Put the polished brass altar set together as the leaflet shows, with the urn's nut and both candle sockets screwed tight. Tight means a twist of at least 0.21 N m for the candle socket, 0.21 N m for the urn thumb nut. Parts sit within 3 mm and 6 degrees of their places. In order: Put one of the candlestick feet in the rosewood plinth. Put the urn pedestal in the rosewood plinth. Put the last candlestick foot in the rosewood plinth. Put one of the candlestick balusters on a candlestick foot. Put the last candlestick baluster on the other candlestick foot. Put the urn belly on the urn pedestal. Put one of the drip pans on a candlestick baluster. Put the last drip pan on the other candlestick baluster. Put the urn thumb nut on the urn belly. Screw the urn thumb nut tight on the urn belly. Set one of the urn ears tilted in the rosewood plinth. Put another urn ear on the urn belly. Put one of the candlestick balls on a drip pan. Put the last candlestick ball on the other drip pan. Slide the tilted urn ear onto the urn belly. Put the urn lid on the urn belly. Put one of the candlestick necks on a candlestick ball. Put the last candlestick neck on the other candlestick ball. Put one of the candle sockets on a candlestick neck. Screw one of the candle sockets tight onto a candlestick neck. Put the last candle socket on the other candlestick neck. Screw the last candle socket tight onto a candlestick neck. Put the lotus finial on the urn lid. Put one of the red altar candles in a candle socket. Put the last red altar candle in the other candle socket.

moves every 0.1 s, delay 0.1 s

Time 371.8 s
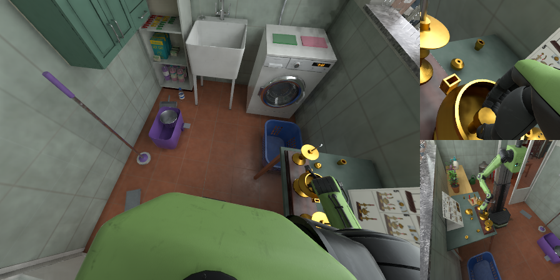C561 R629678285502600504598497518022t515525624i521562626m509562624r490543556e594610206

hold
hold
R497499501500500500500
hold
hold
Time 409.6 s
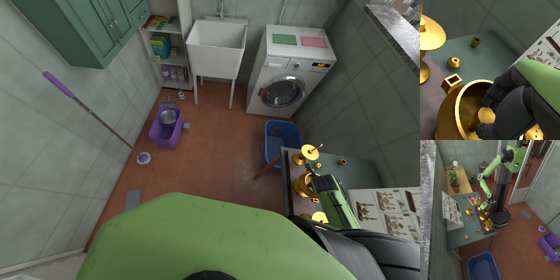C561 R629678285503600503597497523020t518528624i524565625m505563625r490540563e595610206

R498499503492462491500t498540481
R498499503491462490500t496540481r500500497
R497500502492463489500t496539481m499480490r500501497
R498500501493466489500
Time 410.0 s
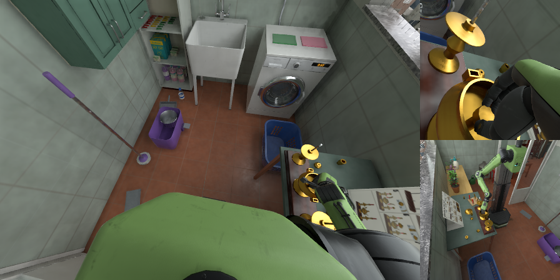C561 R628678285515599495571492570020t520530624i523566625m507564626r490540560e598604201

R499500501495471490500t498535484i497478492m498480489r500501498
R499500500497482494500t501534485i497479493r500501498
R500500500t501536484
Rt503539481i497477491m500477487r500501499
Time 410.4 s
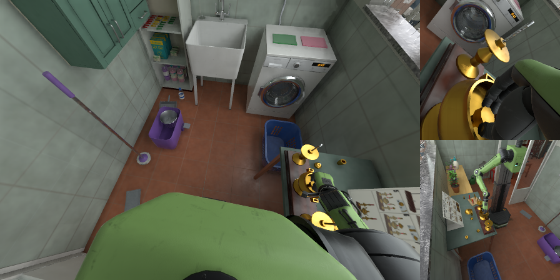C561 R628678285529596497536492593021t514529624i523565625m505565626r490541557e601600198

Rm501481490r500502499
R501500500500500500500t502532487i498483494m500485493r500501500
Rt500512497i500494499m499495498
Rt500499500i500501500m499501500r500499501
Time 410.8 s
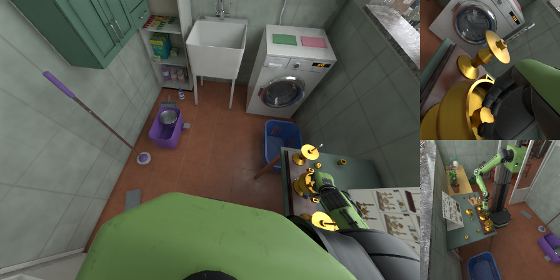C561 R628677285530595498535491593020t515528624i523564625m506563625r490543556e601599198

Rt500498500i499503500m499503500
Rt500498500i499504500m499504501r500499500
Rt500497500i499504500m499505501
Ri500503500m501504501r500499504
